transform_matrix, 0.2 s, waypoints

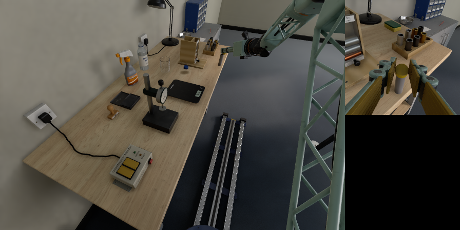R 1146 305 130, 67 57 -47, 65 -76 0, 29. Base. Camera 52 241 607, 61 26 -75, 40 -92 0
matrix: 0.359 0.645 0.675 1.146 0.299 -0.764 0.571 0.305 0.884 -0.003 -0.468 0.130; gripper: 0.029
base: 0.000 0.000 0.000

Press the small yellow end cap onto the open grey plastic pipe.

matrix: 0.338 0.644 0.686 1.151 0.287 -0.765 0.577 0.309 0.896 0.002 -0.443 0.119; gripper: 0.000
